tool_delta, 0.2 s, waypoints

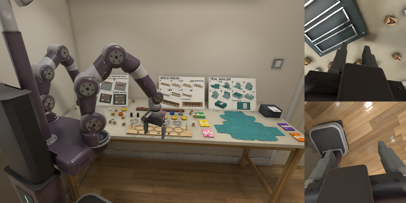R 17 527 740, -1 100 0, 89 1 -45, 94. L -509 597 1101, 0 100 -1, -74 1 68, 35. Base. Camera 674, 0 41 91, 100 -1 0

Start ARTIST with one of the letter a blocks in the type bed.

R500500500499500500500 L556573528 B500500500
